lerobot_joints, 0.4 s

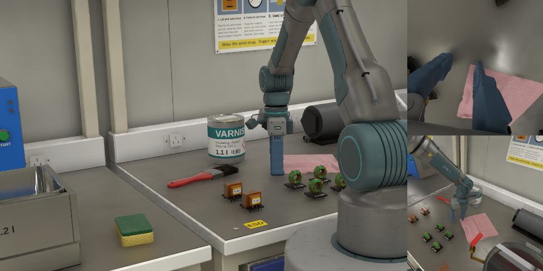R joints -31 34 103 1 46 107, 485 276 13, -5 -1 -100, 97 23 -5, 46. Torso joints 66. Camera -1033 0 490, 93 29 -24, 30 -95 -4
{"j1.pos": -30.8, "j2.pos": 33.5, "j3.pos": 103.2, "j4.pos": 1.2, "j5.pos": 46.0, "j6.pos": 106.7, "grip.pos": 51, "t1.pos": 65.7}

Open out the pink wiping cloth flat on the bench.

{"j1.pos": -30.6, "j2.pos": 32.2, "j3.pos": 102.8, "j4.pos": 1.2, "j5.pos": 48.1, "j6.pos": 106.5, "grip.pos": 51, "t1.pos": 65.3}
